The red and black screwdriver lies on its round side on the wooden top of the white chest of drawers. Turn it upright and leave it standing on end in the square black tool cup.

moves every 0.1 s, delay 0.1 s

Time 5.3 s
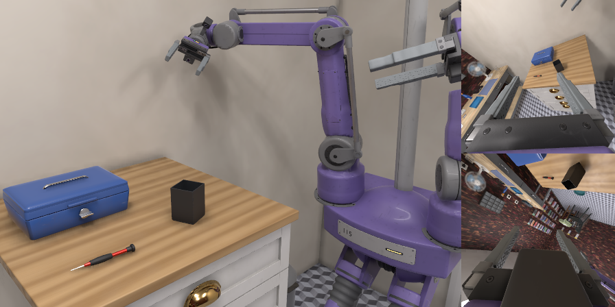C518 R467525535484529406591542497080e569505545 L559518423411531532544543579080e644505502

hold
R499502495501499502500
R498505488503496504500
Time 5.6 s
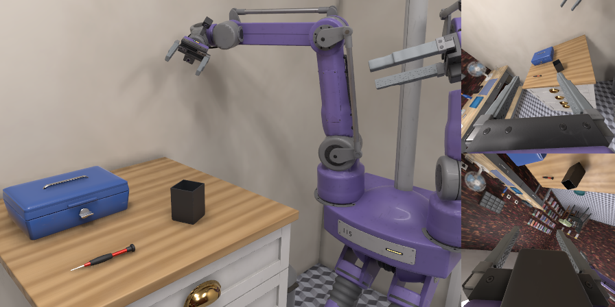C518 R467525534484530406590543498080e569505545 L559518423411531532544543579080e644505502

R498509479505493506500
R497512473507492509500
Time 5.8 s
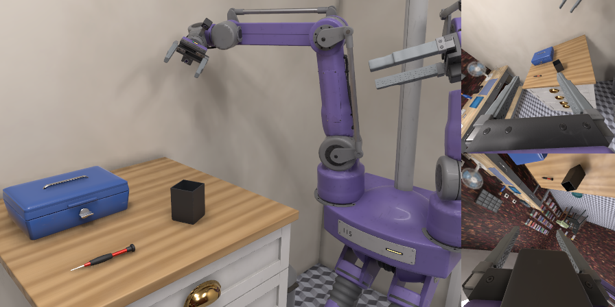C518 R466527530487533406588547505080e569505544 L559518423411531532544543579080e644505502

R496514469509490511500
R496516466509489511500
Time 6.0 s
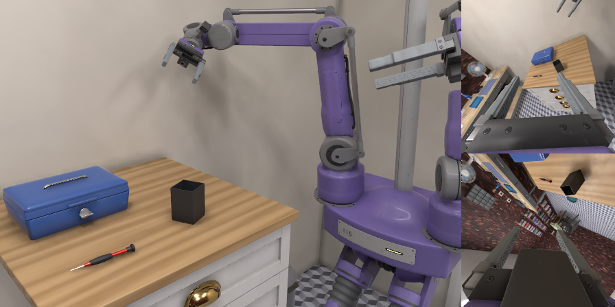C518 R465530523492538408583554514080e568505544 L559518423411531532544543579080e644505502

R496517466509489511500
R496518467509490512500
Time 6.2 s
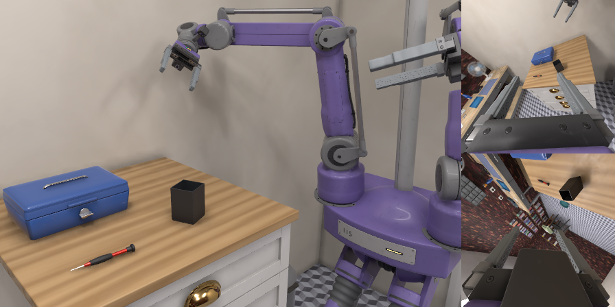C518 R464534515496544410577559525080e567505543 L559518423411531532544543579080e644505502

R496518467509490512500
R496518467510489512500
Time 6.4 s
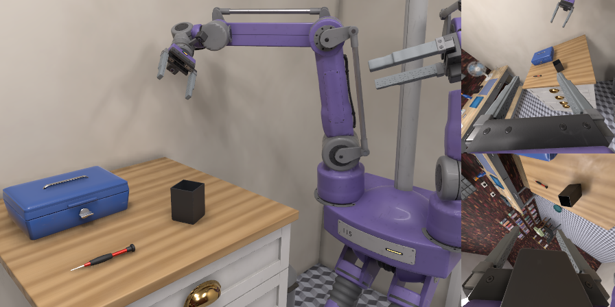C518 R464538508499550413568564535080e567505543 L559518423411531532544543579080e644505502

R495519467510489512500
R495519468509489511500
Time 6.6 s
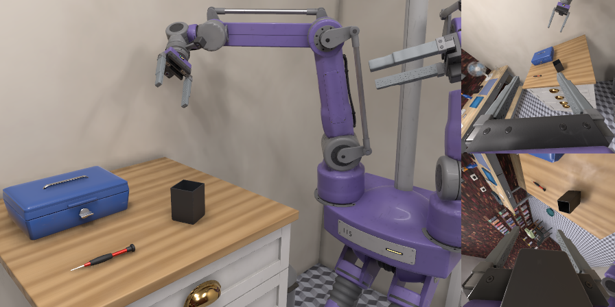C518 R463542502501555416561566544080e566505542 L559518423411531532544544579080e644505502

R496519468509490511500
R496520468509490512492
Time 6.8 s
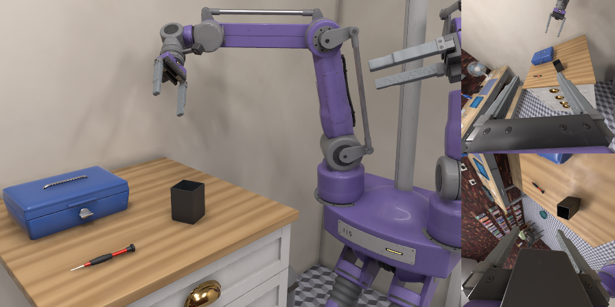C518 R461547493503562422549567555080e564506541 L559518423411531532544543579080e644505502

R496520469509489512500
R495520469509489512485
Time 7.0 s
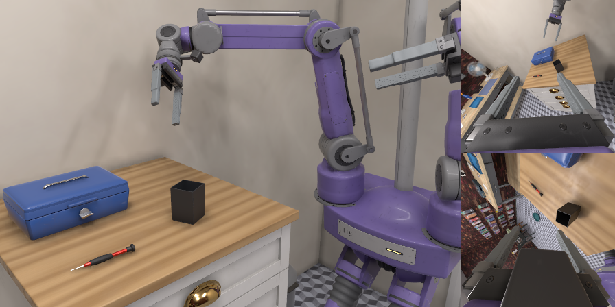C518 R461552486504568426537567564072e562507540 L559518423411531532544544579080e644505502

R494521469509490512500
R495522470509490511493
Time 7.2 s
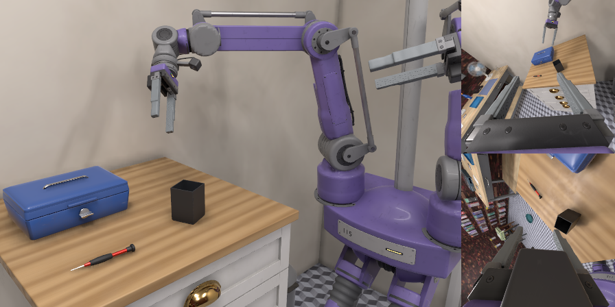C518 R459556479503573432526565571065e560508538 L559518423411531532544543579080e644505502

R495522470510489511500
R494522470510489512492
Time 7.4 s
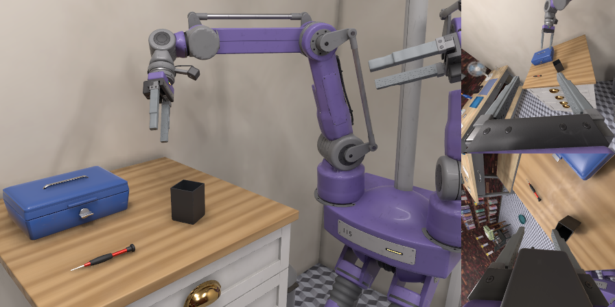C518 R458561472502578438514561578058e557509536 L559518423411531532544544579080e644505502

R494522471509489512500
R495523471509489512493
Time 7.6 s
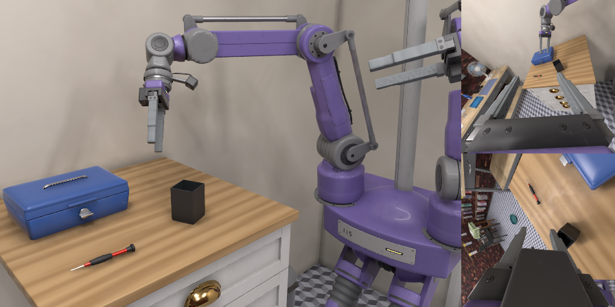C518 R457566465500583444501556583050e555510534 L559518423411531532544543579080e644505502

R494524471509490512500
R493524472509490512492
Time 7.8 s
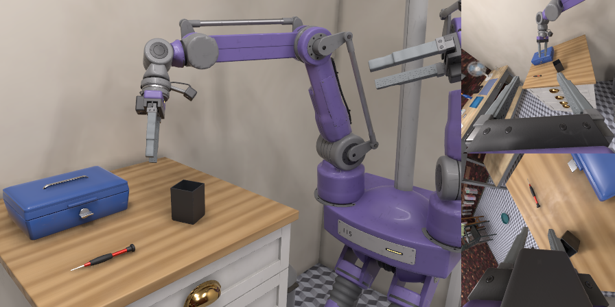C518 R456570461498585448492552585043e554511533 L559518423411531532544544579080e644505502

R493524473509489511500
R493525474509489511493
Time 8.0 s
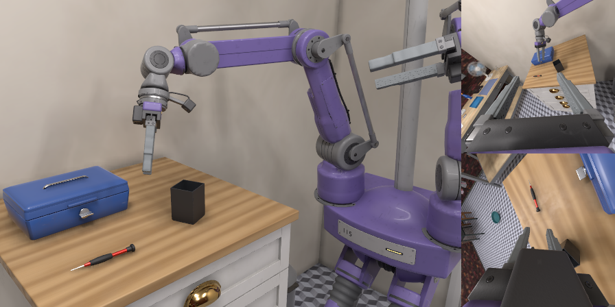C518 R454577453493589455478542588035e550513528 L559518423411531532544544579080e644505502

R492526474509489512500
R492527475509489512500
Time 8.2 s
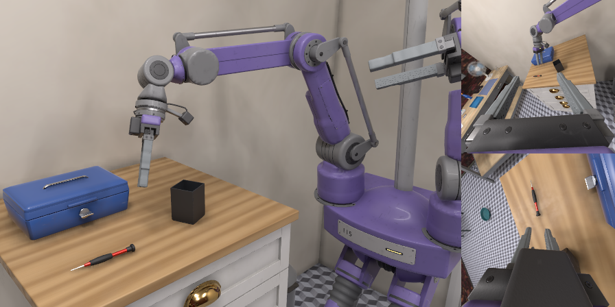C518 R452583447489591461467534588028e548516524 L559518423411531532544543579080e644505502

R491528476509489512500
R491529478509490512500
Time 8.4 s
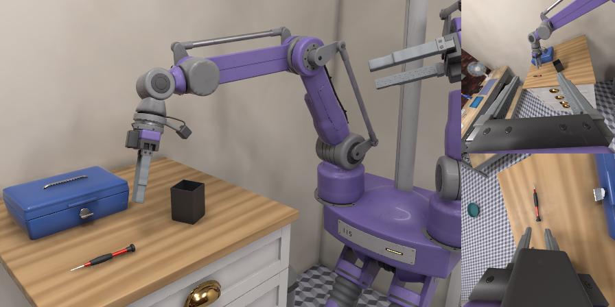C518 R450589442483593466457524587028e546518521 L559518423411531532544543579080e644505502

R491529481509490511500
R491527485508491510500
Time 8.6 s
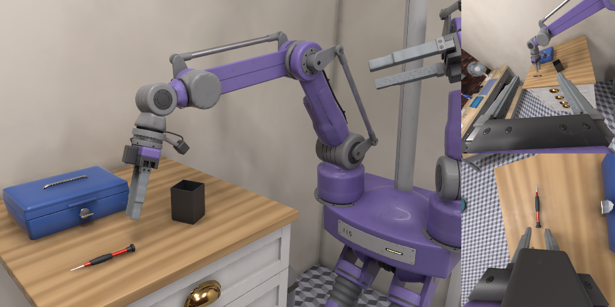C518 R448594438479593470450516585028e545520519 L559518423411531532544543579080e644505502

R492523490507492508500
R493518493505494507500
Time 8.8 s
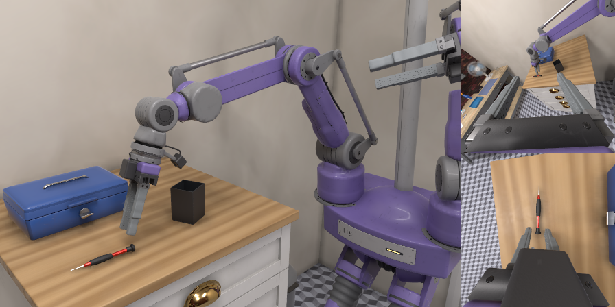C518 R446601435474593475442506581028e542523514 L559518422411531532544543579080e644505502

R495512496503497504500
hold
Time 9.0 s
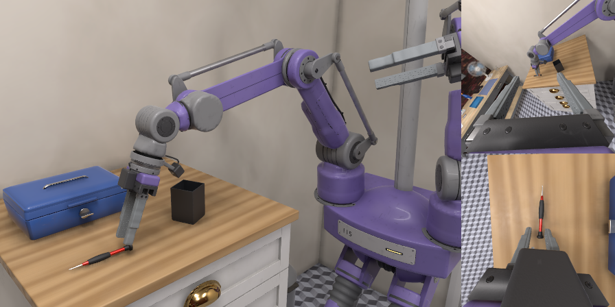C518 R445604434471593476440502580028e542525513 L559518423411531532544543579080e644505502

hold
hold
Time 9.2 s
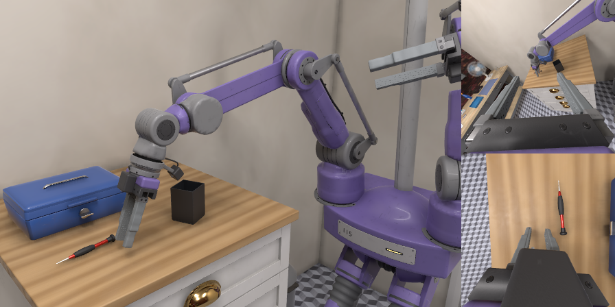C518 R445605434471593476440502580028e542525513 L559518423411531532544543579080e644505502

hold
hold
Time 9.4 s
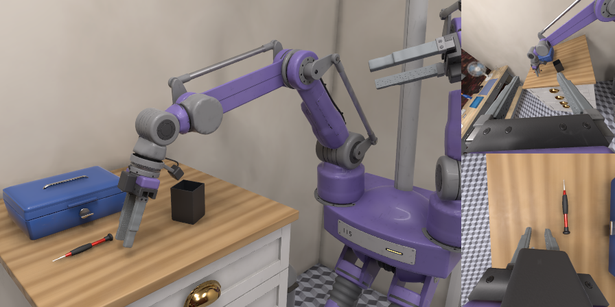C518 R445604434471593476440502580028e542525513 L559518423411531532544543579080e644505502

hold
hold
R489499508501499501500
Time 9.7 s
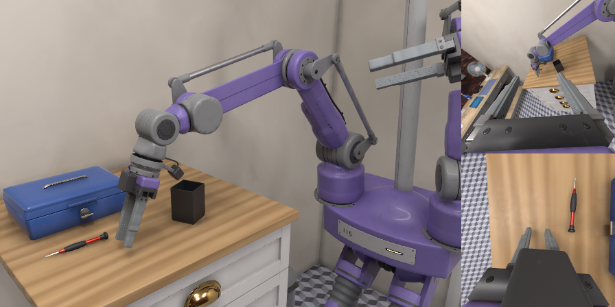C518 R445604434471593476440502580028e542525513 L559518423411531532544543579080e644505502

R478498516501498502500
R471498521501498502500
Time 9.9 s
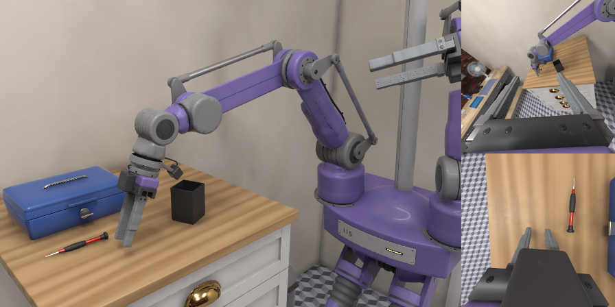C518 R441604436470593477439500579028e540526513 L559518422411531532544543579080e644505502

R468498523502499502500
R472499520502499502500
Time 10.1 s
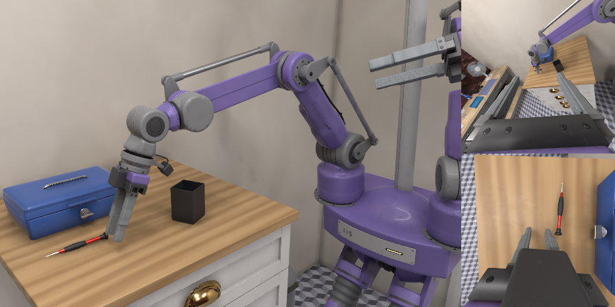C518 R437604440470593477438499579028e539526514 L559518423411531532544543579080e644505502

R480502513
R490502506501500501500
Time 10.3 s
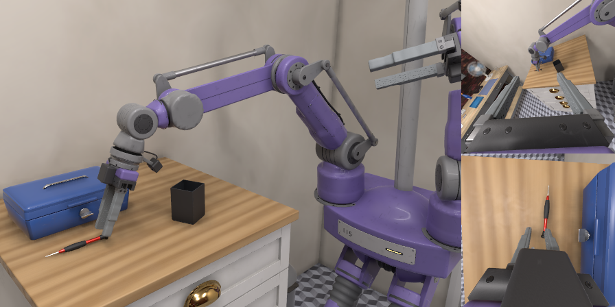C518 R430604444469592478438497578028e536528514 L559518423411531532544543579080e644505502

hold
R500500500
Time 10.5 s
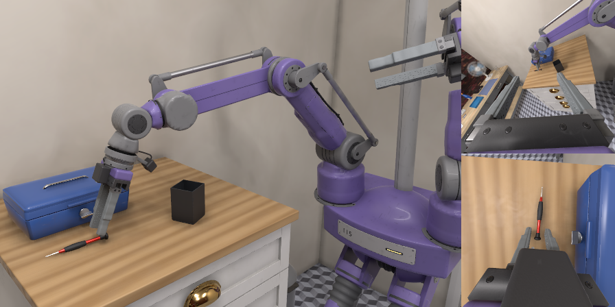C518 R427604446468592479437496578028e534530514 L559518423411531532544543579080e644505502

hold
R500501500500500500491
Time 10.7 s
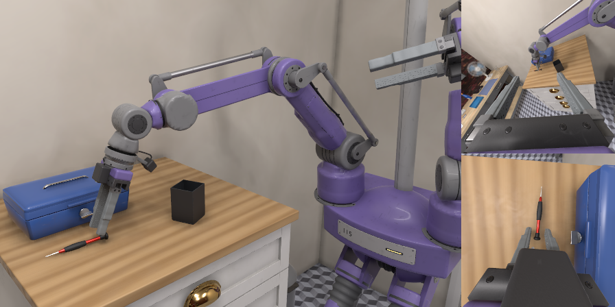C518 R427604446468592479438496578028e534530514 L559518423411531532544543579080e644505502

R498506499
R497511497
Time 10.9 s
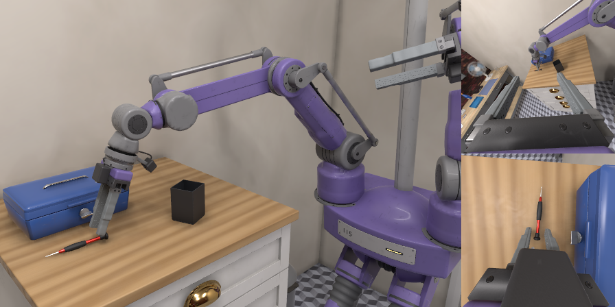C518 R427604446468592479438496578028e534530514 L559518423411531532544543579080e644505502

R496512496
R497511497499501500500
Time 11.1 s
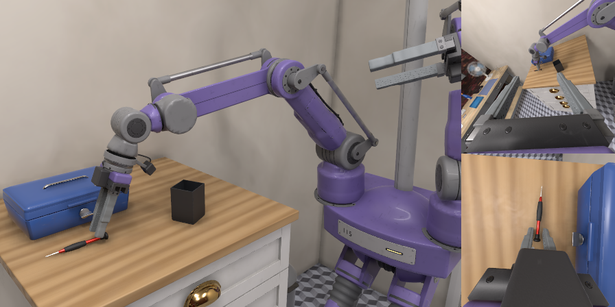C518 R427607445468592479438496578019e533531514 L559518423411531532544543579080e644505502

R498507499
R498504499500500500500
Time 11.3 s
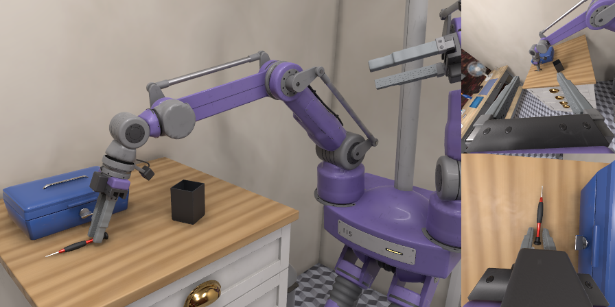C518 R426610445468592479438497578019e532532513 L559518422411531532544543579080e644505502

hold
hold
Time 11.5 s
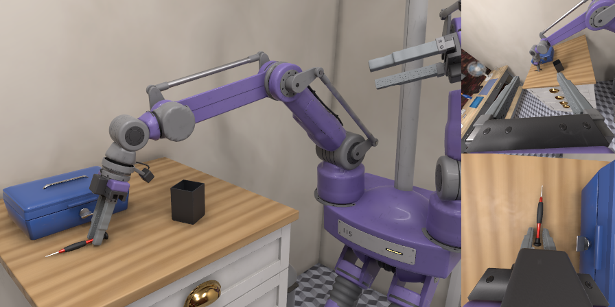C518 R426610445468592479438496578019e532533513 L559518423411531532544544579080e644505502

R500501500500500500481
hold
hold
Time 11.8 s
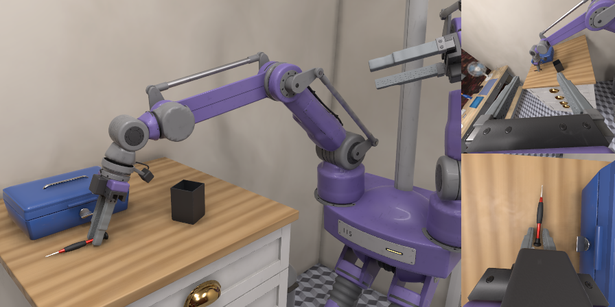C518 R426610445468592479438496578019e532533513 L559518423411531532544544579080e644505502

hold
hold
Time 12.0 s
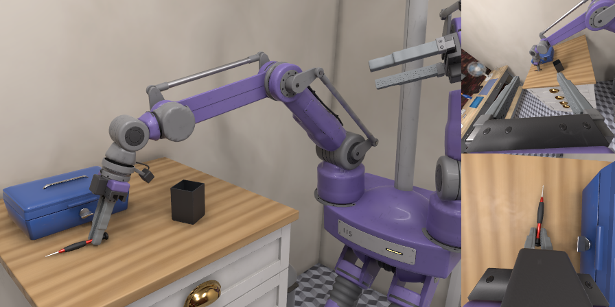C518 R426610444468592479438496578006e532533513 L560518422411531532544543579080e644505502

hold
R499501500
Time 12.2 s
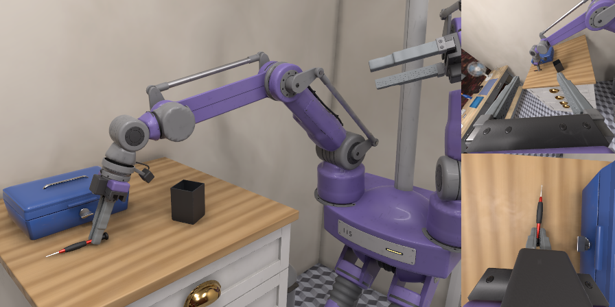C518 R426610445468592479438497578006e532533513 L559518423411531532544544579080e644505502

hold
hold
R500490501501499500500
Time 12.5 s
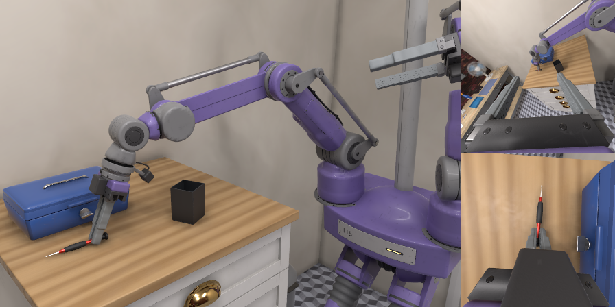C518 R426610445468592479438497578006e532533513 L559518423411531532544544579080e644505502

R502478502503497500500
R505471504507494500500
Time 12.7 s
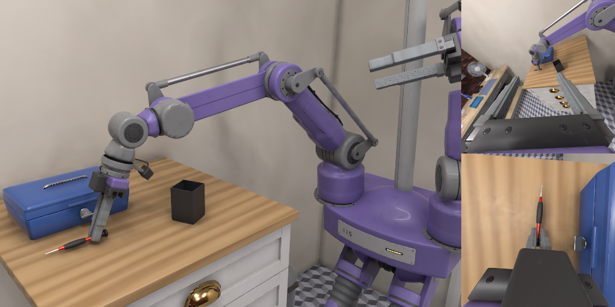C518 R426605445469593480436495577006e532532513 L559518423411531532544543579080e644505502

R507470506511491500500
R508472507513490499500
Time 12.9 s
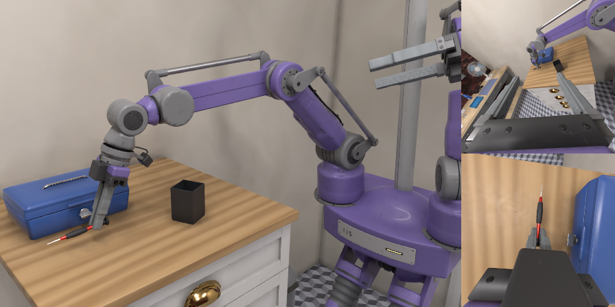C518 R428598446470594486431489572006e533532513 L559518423411531532544544579080e644505502

R508476507513489499500
R508479507514488500500
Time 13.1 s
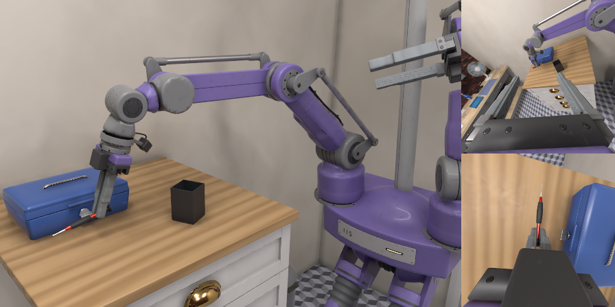C518 R429593448472596493425483564006e532533511 L559518423411531532544543579080e644505502

R509479508514488500500
R510480509514489499500
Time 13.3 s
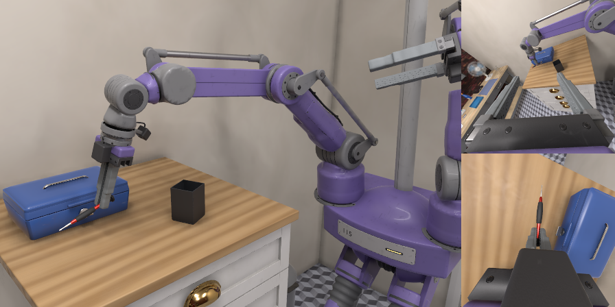C518 R431589449472596499421478557006e532534511 L559518423411531532544543579080e644505502

R511481509514489499500
R511481510514489499500
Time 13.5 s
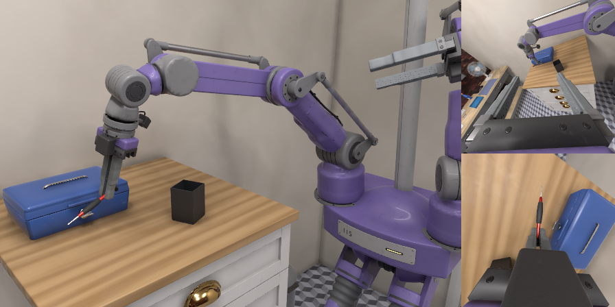C518 R434584452473596509415472545006e532535508 L559518423411531532544543579080e644505502

R512482510514489499500
R513483511514489500500
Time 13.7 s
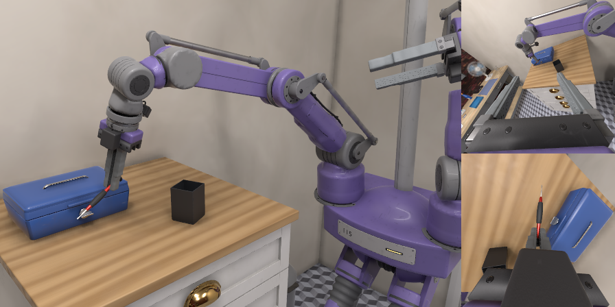C518 R436581454473595514412469537006e533536508 L559518423411531532544543579080e644505502

R513483512514488500500
R514484512514488499500
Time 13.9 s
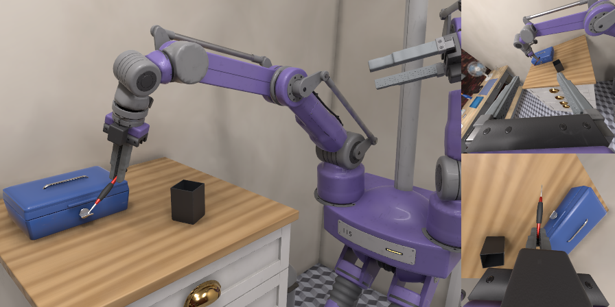C518 R439576457471593524409465522006e536533507 L559518423411531532544543579080e644505502

R514484512514489499500
R515485512514489499500
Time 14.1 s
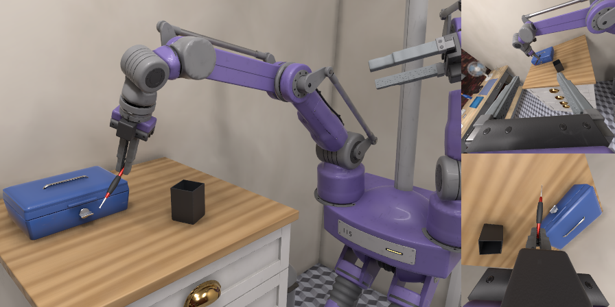C518 R442573459470591529407465513006e537532507 L559518423411531532544543579080e644505502

R515486513514489499500
R515487514514489499500
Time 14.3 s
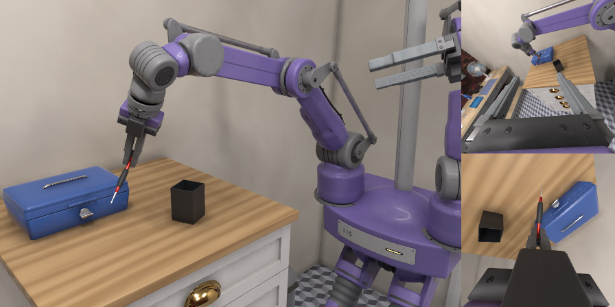C518 R446569462467587537406465498006e542528509 L559518422411531532544543579080e644505502

R516488514514489499500
R516489514514489500500
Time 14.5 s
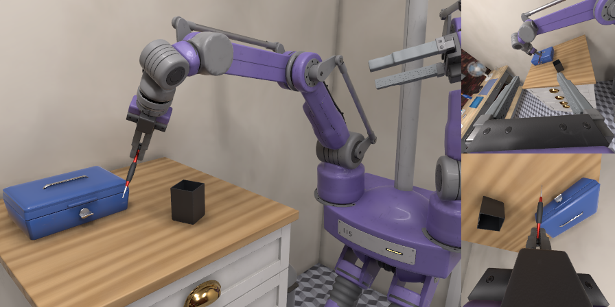C518 R448567465465584542407466489006e543526509 L559518423411531532544543579080e644505502

R516489514514488499500
R517489514514488499500
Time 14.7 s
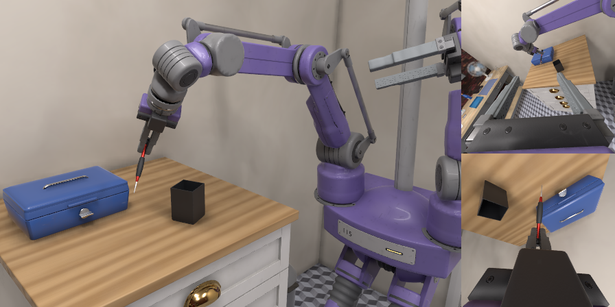C518 R453564468460578549409469474006e550520513 L559518423411531532544543579080e644505502

R517491514514489499500
R518492515514489499500
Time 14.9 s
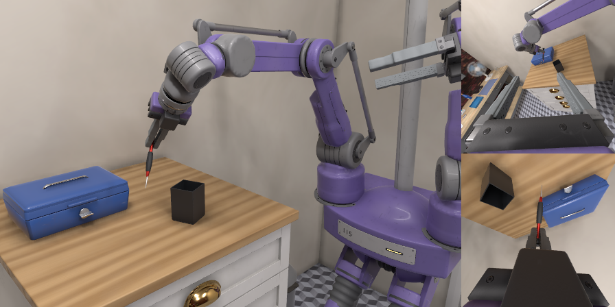C518 R456562471457574552411472465006e552518514 L559518423411531532544543579080e644505502

R518493515514489499500
R518495516514489499500
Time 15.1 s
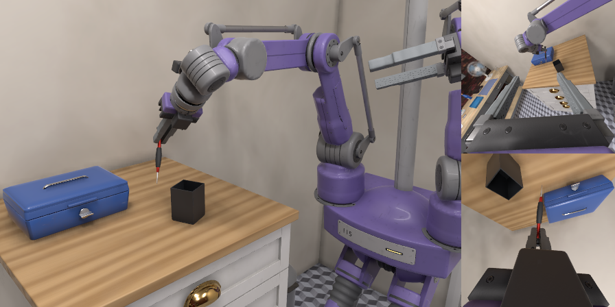C518 R461560475451567556415478452006e558513519 L559518423411531532544543579080e644505502

R517497515513489499500
R516499514512490499500
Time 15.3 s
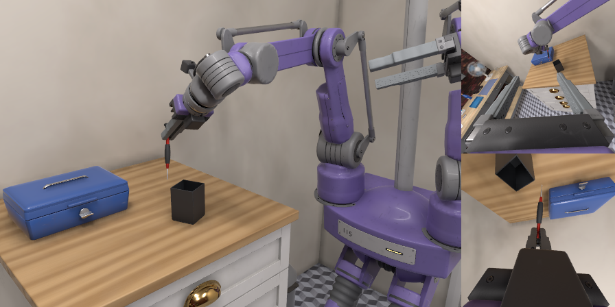C518 R465560478447561558419484443006e562510523 L559518423411531532544543579080e644505502

R515500513511491500500
R512501510509493500500
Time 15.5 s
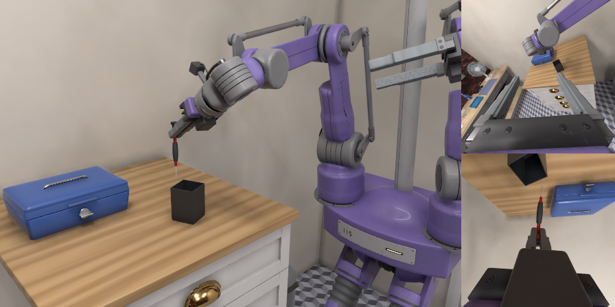C518 R468559481443556559424489436006e566508527 L559518423411531532544543579080e644505502

R509502507507495499500
R504501504504497499500
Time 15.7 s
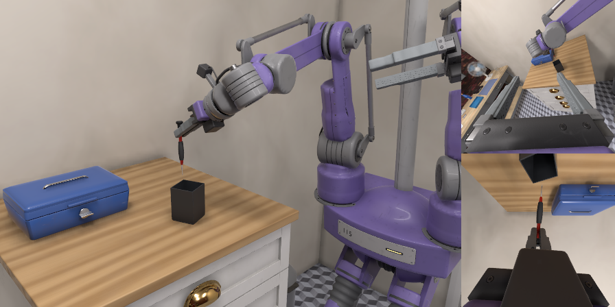C518 R470560483440553560426493433006e567507529 L559518423411531532544543579080e644505502

R501500501
hold
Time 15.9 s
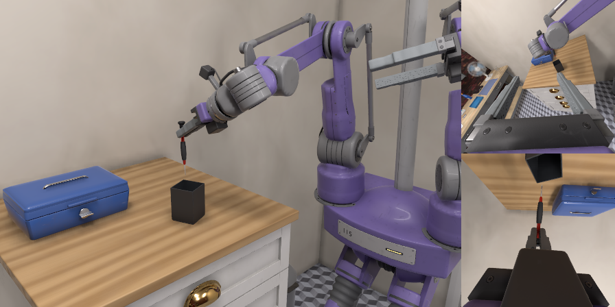C518 R471560483440553560427494432006e568507529 L559518423411531532544543579080e644505502

hold
R500509500
R500518500
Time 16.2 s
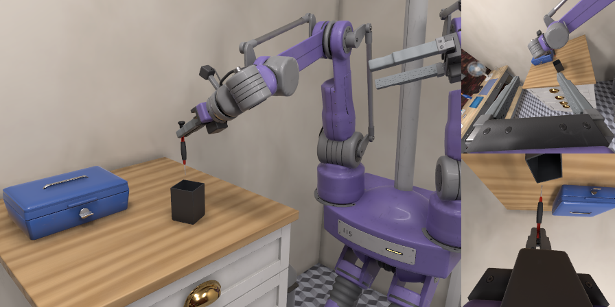C518 R471560483440553560427494432006e568507529 L559518423411531532544543579080e644505502

R500527499
R500533499
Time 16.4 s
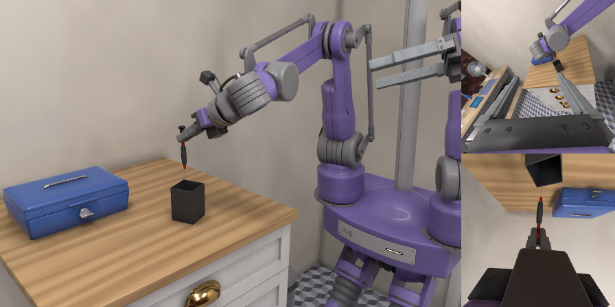C518 R471565483440553560427494432006e567508527 L559518423411531532544543579080e644505502

R500534500
R500532500
